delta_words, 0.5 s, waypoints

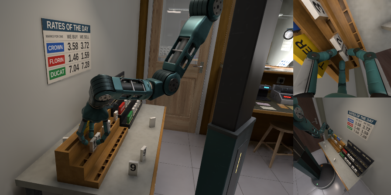R -178 382 618, -13 99 2, 36 7 -93, 33, tips 0 -25 152, 22 13 152, -22 13 152. Base. Camera 503, 2 31 95, 100 -7 0

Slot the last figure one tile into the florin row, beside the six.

R down 7 tipaway 0 close 2t500503500i498498500m502499500 B500500500
